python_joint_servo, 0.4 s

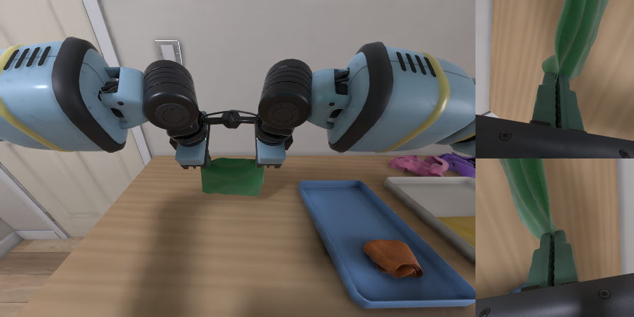R joints 148 24 -92 99 80 -82 -14, 597 -58 956, 53 5 -85, 85 0 53, 2. L joints 152 28 -97 102 83 -78 -15, 595 82 956, 53 -6 -85, -85 1 -53, 2. Torso joints 255. Base. Head 0 32. Camera 249 0 1177, 85 0 -53, 0 -100 0
right.servo_j([2.576, 0.413, -1.611, 1.734, 1.397, -1.437, -0.239])
right.gripper.move(0.002)
left.servo_j([2.644, 0.483, -1.697, 1.787, 1.442, -1.362, -0.260])
left.gripper.move(0.002)
torso.move(0.255)
base.move(0.000, 0.000, 0.000)
head.move(0.000, 0.559)

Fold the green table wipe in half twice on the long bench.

right.servo_j([2.577, 0.413, -1.611, 1.735, 1.396, -1.437, -0.238])
right.gripper.move(0.001)
left.servo_j([2.644, 0.483, -1.697, 1.787, 1.441, -1.362, -0.260])
left.gripper.move(0.000)
